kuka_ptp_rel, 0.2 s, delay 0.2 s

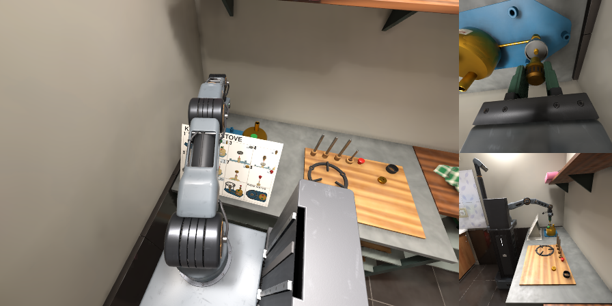R joints 77 67 46 0 67 -166, 199 -609 178, -1 0 -100, 100 -1 -1, 30. Torso joints 594. Base. Head -75 52. Camera -40 94 835, 16 -59 -79, -97 -26 0

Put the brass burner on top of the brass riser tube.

PTP_REL {A1 0.00, A2 0.34, A3 -0.19, A4 0.00, A5 -0.14, A6 0.00}
GRIP(25.7)
